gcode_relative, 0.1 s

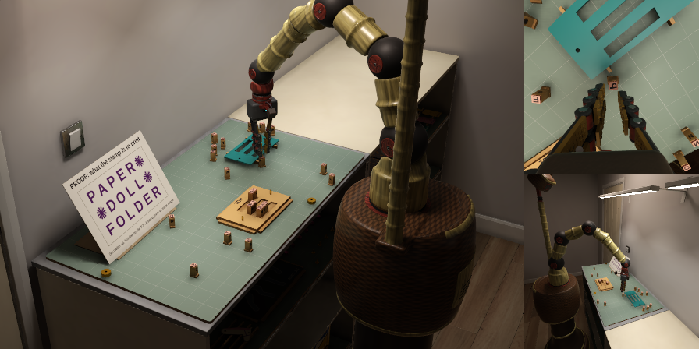R 581 -204 996, -2 1 -100, -58 -81 0, 19. Base. Camera -510 1759 2228, 42 -75 -51, -87 -49 0

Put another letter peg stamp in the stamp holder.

G91 G1 X0.7 Y-2.2 Z0.5 A0.0 B0.0 C0.4 S19.3
